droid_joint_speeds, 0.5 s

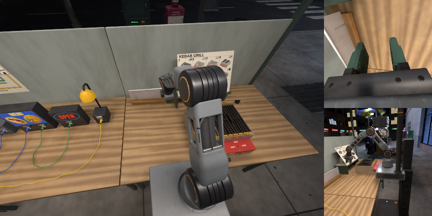R joints -7 30 101 -15 38 -73, 568 31 227, 24 -13 -96, -97 -2 -24, 42. Torso joints 579. Base. Head -8 50. Camera 16 156 802, 64 -9 -77, -14 -99 0

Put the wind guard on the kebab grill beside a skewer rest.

[-0.15, 0.31, -0.45, 0.09, -0.01, 0.11, 0.56, 0.000, 0.000, 0.000, 0.000, 0.00, 0.00]
